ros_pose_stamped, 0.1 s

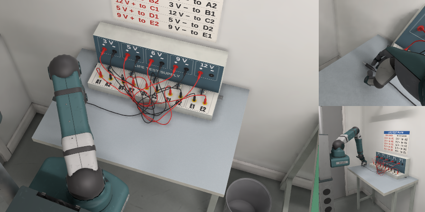R 513 346 13, -7 30 -95, 98 21 0, 10, tips 18 29 106, 18 65 107, 7 43 74. Base. Camera -316 -374 1517, 52 20 -83, 36 -93 0
pose: {position: {x: 0.5126, y: 0.3456, z: 0.0134}, orientation: {x: -0.622, y: -0.767, z: -0.099, w: 0.123}}
gripper: {position: 0.0100}
thumb: {thumb_x: 0.0175, thumb_y: 0.0292, thumb_z: 0.1062}
index: {index_x: 0.0180, index_y: 0.0651, index_z: 0.1074}
middle: {middle_x: 0.0065, middle_y: 0.0432, middle_z: 0.0740}
base: {forward: 0.0000, left: 0.0000, turn_left: 0.000}

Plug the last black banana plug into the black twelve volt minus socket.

pose: {position: {x: 0.5150, y: 0.3462, z: 0.0114}, orientation: {x: -0.616, y: -0.773, z: -0.094, w: 0.117}}
gripper: {position: 0.0102}
thumb: {thumb_x: 0.0176, thumb_y: 0.0290, thumb_z: 0.1064}
index: {index_x: 0.0180, index_y: 0.0653, index_z: 0.1075}
middle: {middle_x: 0.0066, middle_y: 0.0432, middle_z: 0.0742}
